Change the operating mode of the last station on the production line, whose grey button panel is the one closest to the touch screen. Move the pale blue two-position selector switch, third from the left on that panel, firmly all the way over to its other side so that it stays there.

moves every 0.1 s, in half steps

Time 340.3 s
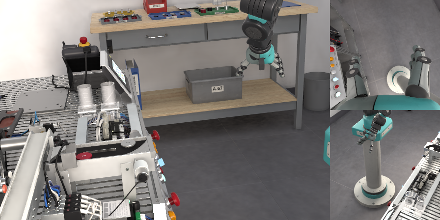C521 R564591558514575564599492488106t500436622i519562623m500562623r481562623

hold
R493510498497496500500t500503500i500496500m500496500r500496500
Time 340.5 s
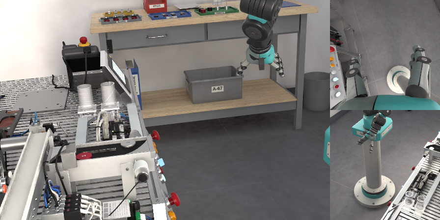C521 R564592558514576564599492488106t500436622i519562623m500562623r481562623

R483524497492492500500t500507500i500493500m500493500r500493500
R472538496486486497500t500510500i500491500m500491500r500491500
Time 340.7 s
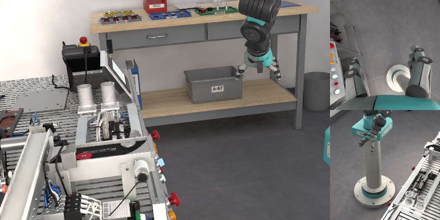C521 R562594557512577562599491491104t500439622i519558624m500558624r481558624

R463550496482480498500t500510499i500490499m500490499r500490499
R458560493479476498500t500509499i500490499m500490499r500490499
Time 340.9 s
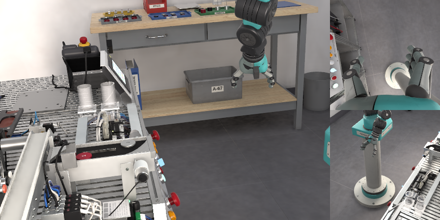C521 R557601557508582556599490502088t500447622i519550623m500550623r481550623

R454564489477474499500t500508500i500489500m500489500r500489500
R452564487479474501500t500506500i500489500m500489500r500489500
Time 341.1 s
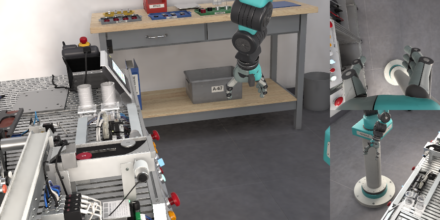C521 R551609555503587549599490513078t500451622i519544623m500544623r481544623

R451562489479474504500t500506500i500489500m500489500r500489500
R451560489480472505500t500507500i500489500m500489500r500489500
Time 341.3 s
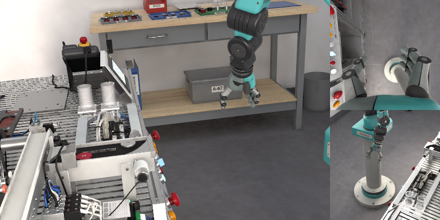C521 R545616554497591542597492523068t500454622i519537623m500537623r481537623

R452560487481472507500t500508499i500489500m500489500r500489500
R454558486480472508500t500509499i500488500m500488500r500488500
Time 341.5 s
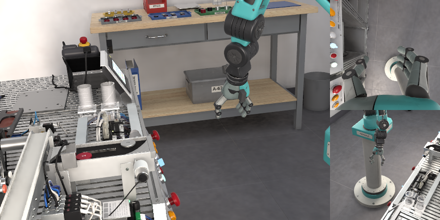C521 R541621553492593537595495532061t500457622i519533623m500533623r481533623

R451554486480472511500t500510500i500488500m500488500r500488500
R451552486483472514500t500510500i500489500m500489500r500489500
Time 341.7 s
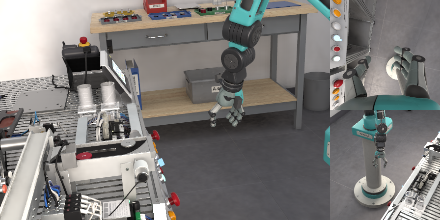C521 R534629551483595527590503544046t500463622i519524623m500524623r481524623

R452550485485472514500t500510500i500495500m500495500r500495500
R452548487487472515500t500511500i500496500m500496500r500496500
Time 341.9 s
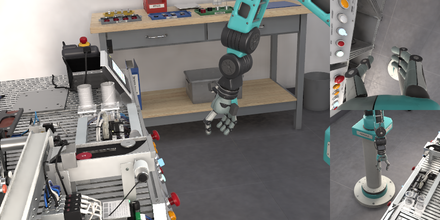C521 R528634549476595520584510553037t500469622i519520623m500520623r481520623

R452544487487472518500t500511500
R454542489488474519500t500501500i500499500m500499500r500499500
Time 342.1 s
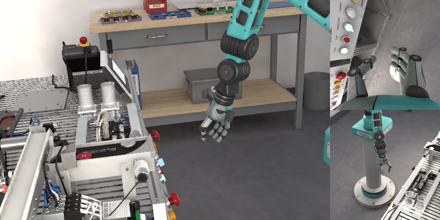C521 R523639547468594512577518561030t500474622i519519623m500519623r481519623

R456538489490474521500t500508498i500494499m500494499r500494499
R456536489491474522500t500502500i500499500m500499500r500499500
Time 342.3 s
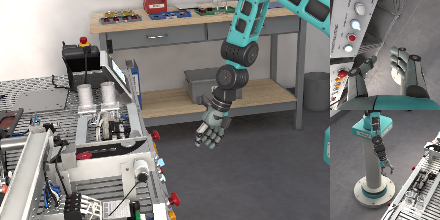C521 R518643546460591505568527568026t500476621i519517623m500517623r481517623

R456532492494476525500t500505500
R458526493495478527500t500501500i500501500m500501500r500501500
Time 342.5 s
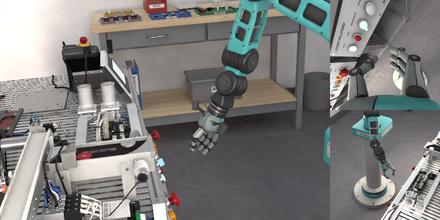C521 R513647545451587499559534573024t500478622i519517623m500517623r481517623

R460522496496480528500t500509498i500496499m500496499r500496499
R463520499498482530500t500501500i500501500m500501500r500501500
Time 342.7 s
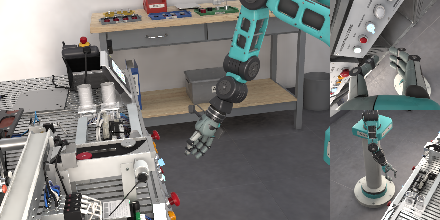C521 R508649545442581494549541577020t500481621i519516623m500516623r481516623

R466516502499482531500t500502500i500499500m500499500r500499500
R470512503502484531500t500499501i500502501m500502501r500502501
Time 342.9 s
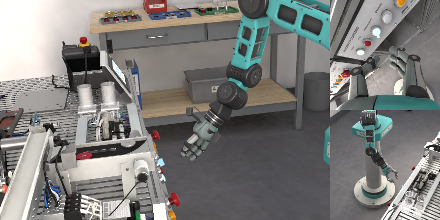C521 R504650545434574490539546580020t500481621i519516623m500516623r481516623

R473508506503486533500
R479506509505490531500
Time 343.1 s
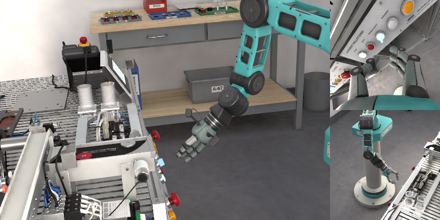C521 R501651546426566488529548583022t500481622i519517623m500517623r481517623

R483502511505492528500i500501500m500501500r500501500
R488500508505494523500
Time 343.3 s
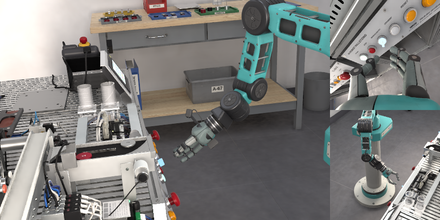C521 R499651547420558487522549584022t500480622i519517623m500517623r481517623

R493500507505498517500
R496500504503500511500
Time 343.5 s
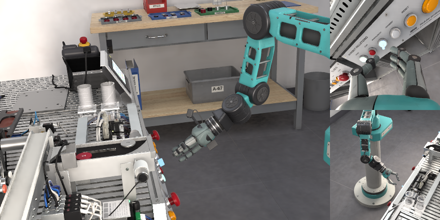C521 R498651547417554487519549585023t500480622i519518623m500518623r481518623

hold
hold
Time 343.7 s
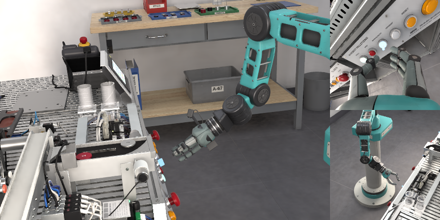C521 R498651547416553487518549585023t500480622i519518623m500518623r481518623

hold
hold
R483508497
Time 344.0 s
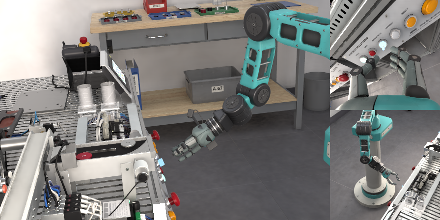C521 R498651547416553487518549585023t500480622i519518623m500518623r481518623

R468514492
R463516490500498500500
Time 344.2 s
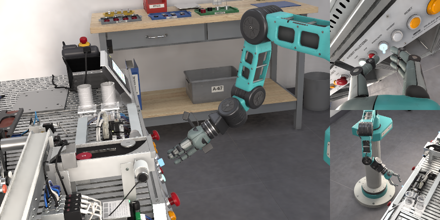C521 R494653546416553487518549585023t500480622i519518623m500518623r481518623

R465514492t500502500i500498500m500498500r500498500
R471512492i500499500m500499500r500499500
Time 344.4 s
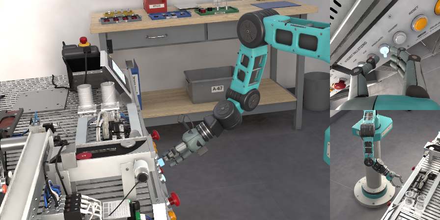C521 R490654545416553486517549585021t500481622i519517623m500517623r481517623

R479508495t500506498i500496499m500496499r500496499
R487506498t500502500i500497500m500497500r500497500
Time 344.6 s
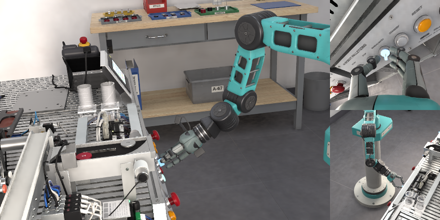C521 R488655545416553486517549585017t500484621i519516623m500516623r481516623

R493504498t500504500i500495500m500495500r500495500
Rt500503501i500496500m500496500r500496500
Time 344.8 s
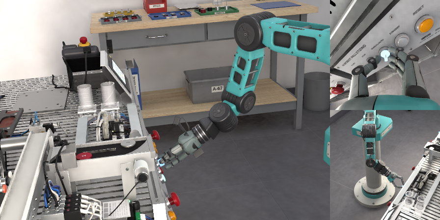C521 R487655545416553486517549585014t500485621i519513623m500513623r481513623

R497500500t500504501i500495500m500495500r500495500
Rt500504500i500495500m500495500r500495500
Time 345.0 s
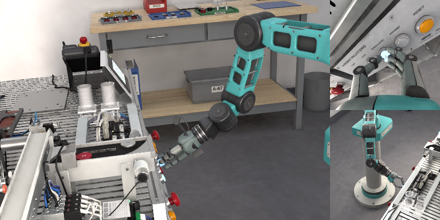C521 R487655545416553487517549585010t500487622i519511623m500511623r481511623

R500500500t500505500i500495500m500495500r500495500
Rt500505500i500495500m500500499r500495500
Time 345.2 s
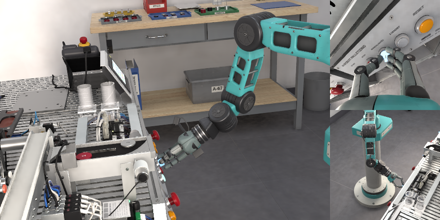C521 R487656545416553487517549585006t500489622i519508623m500510624r481508623

Rt500505500i500495500m500501499r500495500
R500500500501498501500t500505500i500496500r500496500
